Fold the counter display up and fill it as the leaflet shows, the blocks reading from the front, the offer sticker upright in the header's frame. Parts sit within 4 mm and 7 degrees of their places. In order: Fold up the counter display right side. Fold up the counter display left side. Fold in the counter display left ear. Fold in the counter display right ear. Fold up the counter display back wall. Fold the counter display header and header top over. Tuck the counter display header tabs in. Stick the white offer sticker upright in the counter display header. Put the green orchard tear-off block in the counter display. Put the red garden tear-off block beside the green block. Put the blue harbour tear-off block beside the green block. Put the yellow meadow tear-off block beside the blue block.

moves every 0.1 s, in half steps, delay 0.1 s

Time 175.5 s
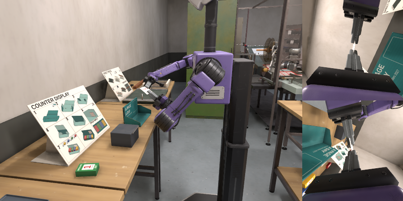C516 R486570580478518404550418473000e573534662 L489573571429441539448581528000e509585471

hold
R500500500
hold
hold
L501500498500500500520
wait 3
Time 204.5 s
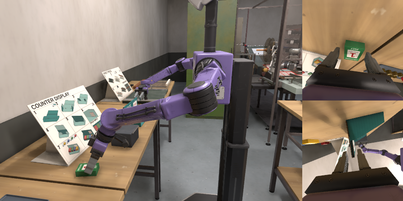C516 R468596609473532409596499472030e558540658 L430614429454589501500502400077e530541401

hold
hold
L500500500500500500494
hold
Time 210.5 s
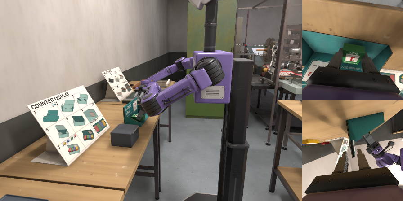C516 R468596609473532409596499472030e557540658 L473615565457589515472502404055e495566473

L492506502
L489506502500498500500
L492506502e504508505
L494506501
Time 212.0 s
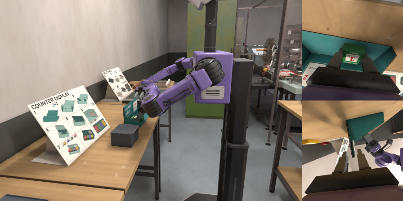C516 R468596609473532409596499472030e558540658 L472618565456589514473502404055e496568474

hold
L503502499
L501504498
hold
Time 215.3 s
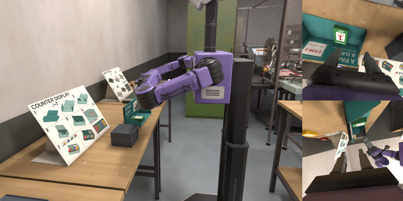C516 R468582611474532409596499472042e562535660 L472593549455589511479502402070e489555462

R500490500511500498500 L459492364500490500500
R501490498512502496500 L458494358500490500500e546492370
R501492498512502496505 L458494354500492500500
R499490497512502496500 L460496355498492499500e565488378
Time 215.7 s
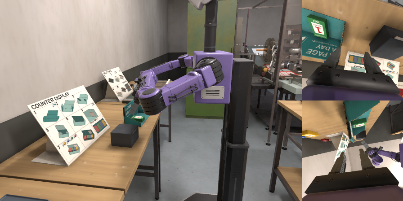C516 R468580611474536410596499472042e563534660 L466592530455589510483502401070e494554442

R499492497511500498500 L463496357497492501500
R501492496511500498500 L467498362497490501500
R501492496511500495505 L472498370500490500500e577474407
R500492493512500496500 L477500376500488500500
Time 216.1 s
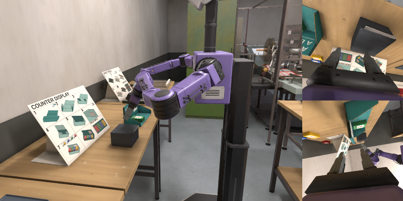C516 R468579611474543414596499471052e564533660 L459592505455589507488502401070e505551422

R499492494512500496500 L480502378500484500500
R498492492511500498500 L485502379500482500500
R498492492511500498505 L488502378500480500500
R498494492512500496500 L489502380500480500500
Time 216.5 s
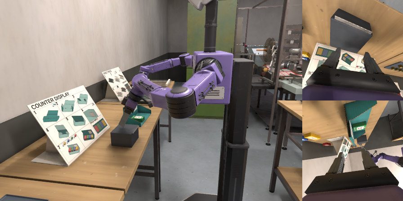C516 R468577610475549417596499471057e564531660 L456592485454589504496502400070e517546409

R498494492512500496500 L490502378498480499500
R498494492512500496500 L493502377498482499500
R498494489512500496504 L498502378498482499500
R498494489511502498500 L501504380500482500500
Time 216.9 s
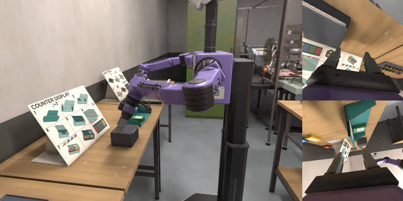C516 R468576608476555420596499471061e564530660 L454592466454589498507502400070e529538401

R499496487511502498500 L503504381500480500500
R499496487511502498500 L505504385500480500500e566448484
R499496487511500495505e492492497 L505502388499480502500
R497498486511500495500 L509502393499480502500e556452492
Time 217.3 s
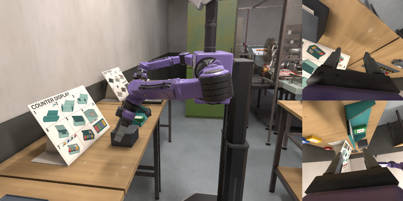C516 R468576606477560424595500470066e563529660 L454593447455589494517502402070e541530397

R497498486511500495500e489496498 L514502396500480500500
R496496485512500496500 L521500401500480500500
R497498483512500496505 L531504403500480500500
R497498483512500496500 L540504404500480500500e560454504
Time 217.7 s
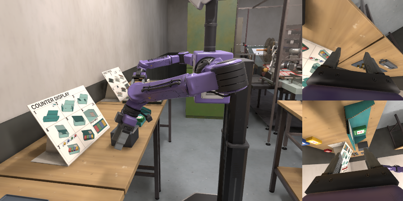C516 R467575604478565428595499470071e562527660 L456593430455589489528502404070e550523396

R497498483511500498500 L552504405500478500500
R497498483511500498500 L561504406498478499500
R496498481511500498505 L570504407498478499500
R496500481512500496500 L580504406500478500500
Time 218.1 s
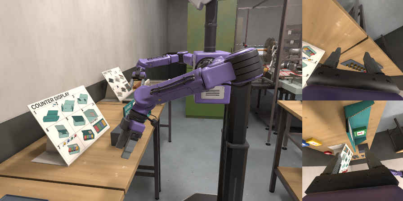C516 R466575602479570432595499470076e560526659 L464594415457589483539502408070e560516397

R497500479512502496500 L587506407500478500500
R496500481512502496500 L591506412500480500500
R497500479511500498506 L590506420500480500500e571462531
R498502482509500497500 L581504434500484500500
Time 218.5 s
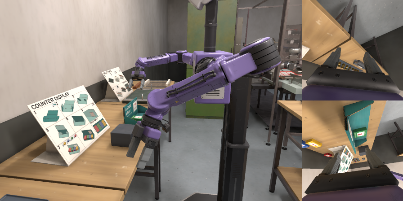C516 R466575599480575436595499470076e557524658 L476595402459589479548502412070e573510400

R498502484508500498500 L567504446500486500500
R498500489 L546502464
L526502479501494498500
hold
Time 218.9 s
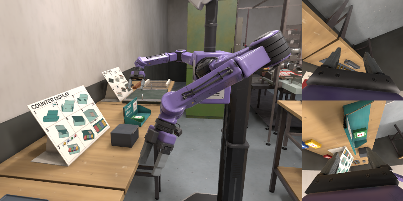C516 R466575596481578440595499470082e555523657 L487595392460589476555502417070e582505404

hold
hold
hold
B503500500
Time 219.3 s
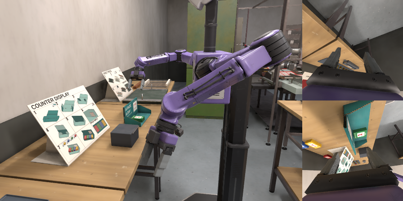C516 R465575596481578440595499469082e555523657 L489596391461589476556502417070e583505405

R500500500 B512500500
B525500500
L494502501498500499500 B537500499
B548500499
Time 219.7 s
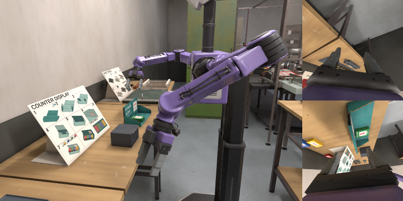C516 R460574596481578440595500470082e550523658 L484595392461589476556502417070e579505406

L492502502 B557500499
B564500499
B568500499
B570500500
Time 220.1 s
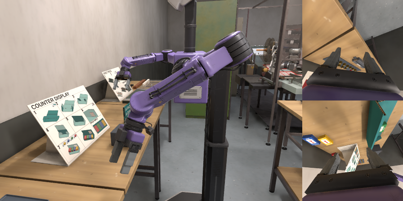C516 R439575600481578440595500469082e529523662 L463595396461589475556502417070e557505409

B569500500
B566500500
B560500500
B553500500
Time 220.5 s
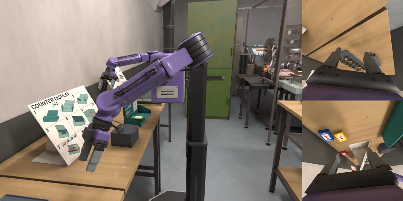C516 R408575606481578440595499469082e501523667 L432596401462589475556501417070e529505414

B543500500
B531500500
B518500500
hold
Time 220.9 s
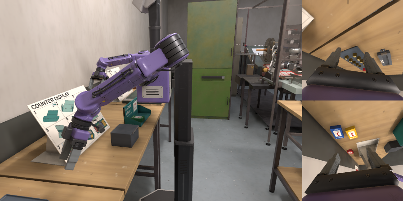C516 R392576609482578440595499469082e483523670 L416596404462589475556501417070e511505417

hold
hold
hold
hold
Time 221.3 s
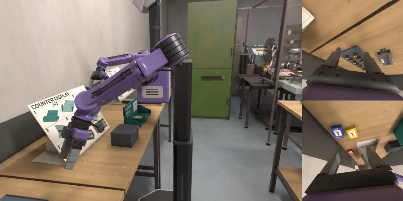C516 R393575609481578440595500469082e482523670 L416595404461589475556501417070e509505418

hold
hold
hold
R493504486
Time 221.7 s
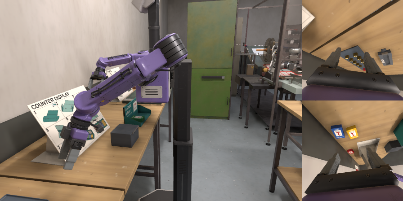C516 R392575609481578440595499469082e482523670 L416596404461589475556501417070e510505418

R479512467
R463524444
R452532424
R445540410
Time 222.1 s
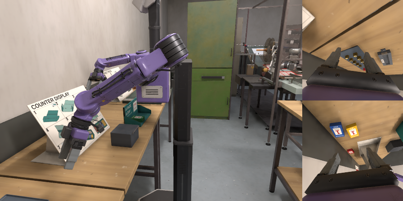C516 R389577603482578440595499469082e478522669 L416595404461589475556501417070e510505418

R440544399
R442548393e410512440
R441550391502502501500
R444554393
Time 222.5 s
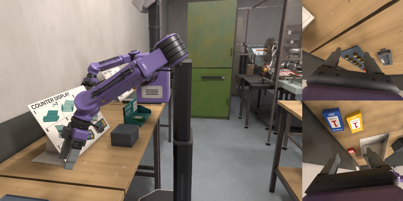C516 R381583590482578440595499470082e464522661 L416595404461589475556501417070e510505418

R447554392
R450556392
R451556390e430534414
R453560391
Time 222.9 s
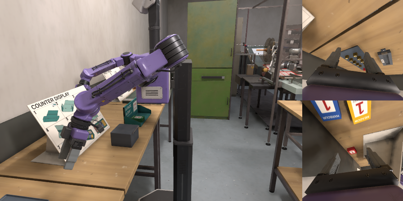C516 R371593570482579441595499469082e451525649 L416595404461589475556501417070e510505418

R456562393
R460562398
R464558403
R471550418
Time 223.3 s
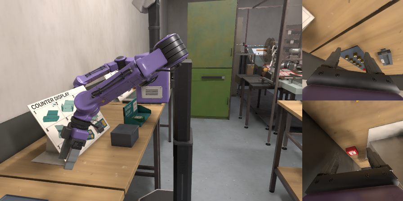C516 R364603554482579441595499469082e441532634 L416596404461589475556501417070e510505418

R476540436
R485524461
hold
hold
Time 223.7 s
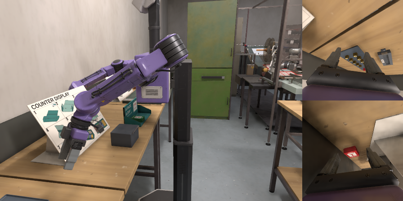C516 R360609544481578441595499469082e436537622 L416596404461589475556501417070e510505418

hold
R500500500
hold
R498502496
R496504495
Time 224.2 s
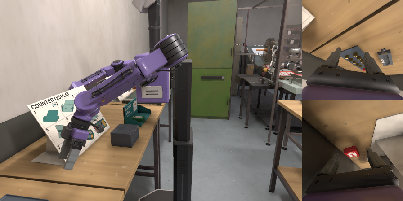C516 R360609543481578441595500469082e436538621 L416596404461589475556501417070e510505418

R496506492
R494508491
R492508490
R493510488
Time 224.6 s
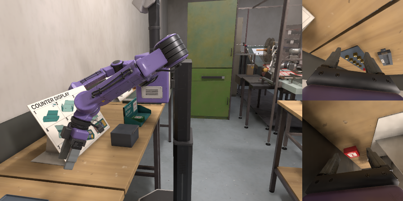C516 R359610542481578441595500469082e436539619 L416596404461589475556501417070e510505418

R492508490
R492510490
R492508490
R493510488
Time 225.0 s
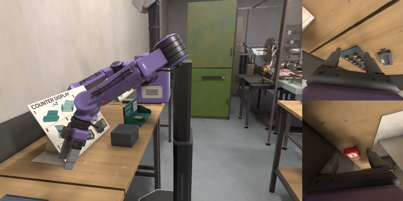C516 R358611541481578441595500469082e435540617 L416596404461589475556501417070e510505418

R493508488
R493508488
R493508488
R495508489
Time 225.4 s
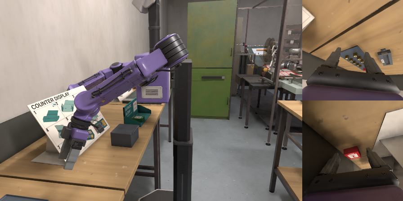C516 R357613539481578441595499469082e435542613 L416596404461589475556501417070e510505418

R495510489
R496510488
R495510489
R495508489
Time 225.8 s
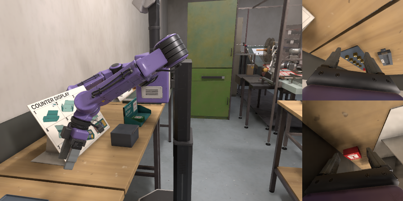C516 R356615537481578441595499469082e435543610 L416596404461589475556501417070e510505418

R495508489
R495508489
R495508489
R496508488
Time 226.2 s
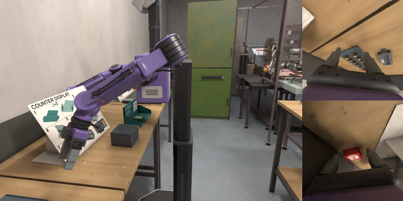C516 R355616535481578441595500469082e435545608 L416596404461589475556501417070e510505418

R496508488
R496510488
R496510488
R498510489
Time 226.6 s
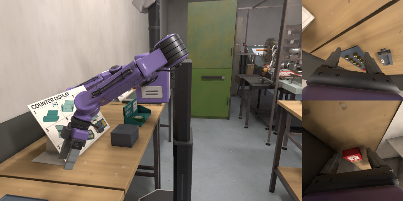C516 R355617533481578441595500469082e435546604 L416596404461589475556501417070e510505418

R498510489
R498508489
R497506493
hold
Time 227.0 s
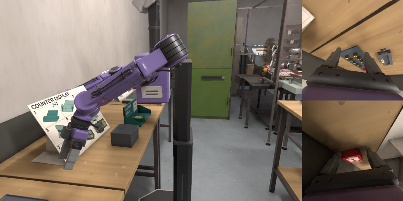C516 R354619531481578441595499469082e435548601 L416596404461589475556501417070e510505418

hold
hold
R501500498500498500492
hold
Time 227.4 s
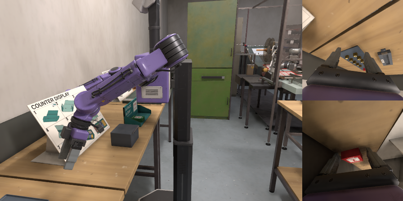C516 R354619531481578441595500469082e436548600 L416596404461589475556501417070e510505418

R502500497500500500492
R502500497
R502500497500500500492
hold
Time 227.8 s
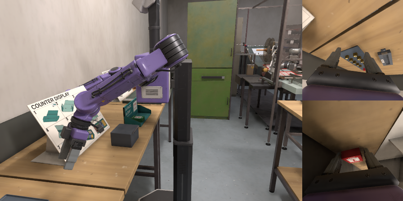C516 R354619530481578441595500469059e436548600 L416596404461589475556501417070e510505418

R501500498500500500492
R500500500
R500500500500500500492
hold
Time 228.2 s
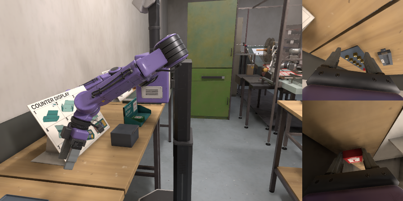C516 R354619530481578441595500469055e436548599 L416596404461589475556501417070e510505418

hold
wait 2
R505484503
R509466508
R515446517499502502500e493458565
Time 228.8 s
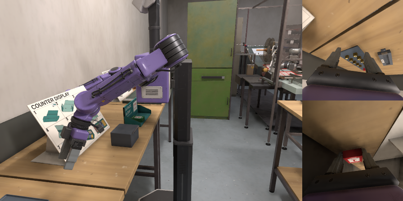C516 R355619530481578441595500469055e436548600 L416596404461589475556501417070e510505418

R520432528499504502500
R528426545499508502500
R533424563498510499500
R539428582499512497500
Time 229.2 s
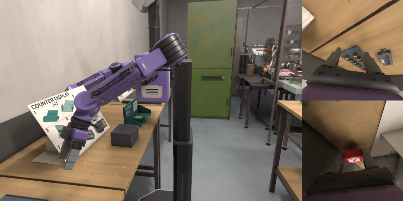C516 R357610534479578441594501467055e435540611 L416596404461589475556501417070e509504417

R542434596499514497500
R543440601501514498500
R543446601498514499500e547440602
R542452591498516499500
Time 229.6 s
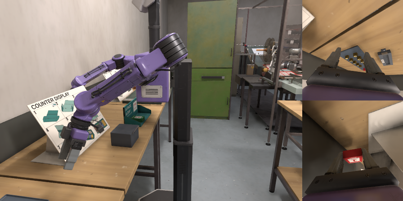C516 R363599547475578443592500460055e439527629 L416596404461589475556501417070e509504417

R542458581498518499500
R541462571501524498500
R541464564501530498500
R542464559501536498500e550416529
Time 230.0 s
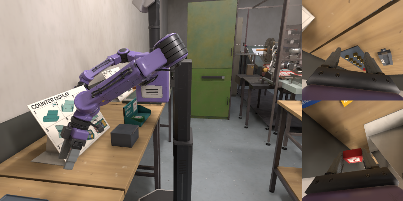C516 R370592561469578445587500451055e447517642 L416595404461589475556501417070e510504418

R543466555500538500500
R545468552500538500500
R546468550500538500500
R548472547500538500500
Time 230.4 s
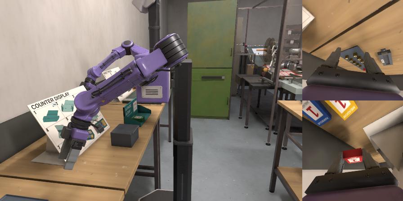C516 R376587569460578452577500437055e455503645 L416596404461589475556501417070e510505418

R550474543501538498500
R553478540501538498500
R553478540501538498500
R549482538500538500500
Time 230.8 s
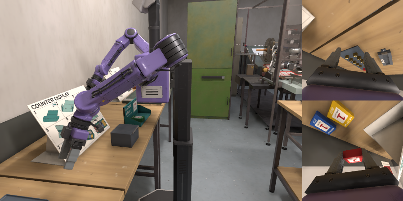C516 R385582577451578462561499421055e463481632 L416595404461589475556501417070e510505418

R544484532502536501500
R537490525502532501500
R528494519502524501500
R518496512500516500500
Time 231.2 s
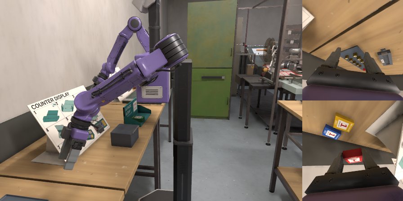C516 R393580581445578471546499411055e471467605 L416596404461589475556501417070e510505418

R508498506
hold
hold
hold
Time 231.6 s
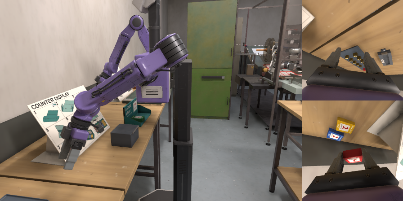C516 R396579583442578476537499407055e474466599 L416596404461589475556501417070e510505418

hold
B493500500
B481500500
B466500500
B454500500
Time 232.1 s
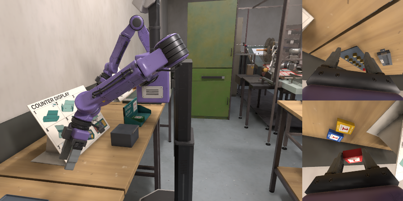C516 R397580583443579476537499407055e477466599 L417596404462589475556501417070e513505417

R513492499501500503500 B444500500
B437500500
B434500500
B434500500
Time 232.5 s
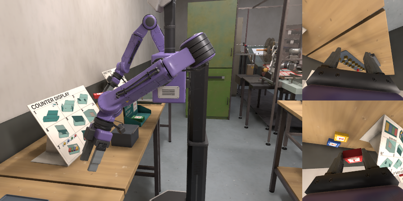C516 R420579579442578476538500407055e498466594 L440595400461589475556501417070e534505413

B437500500
B444500500
B454500500
B466500500
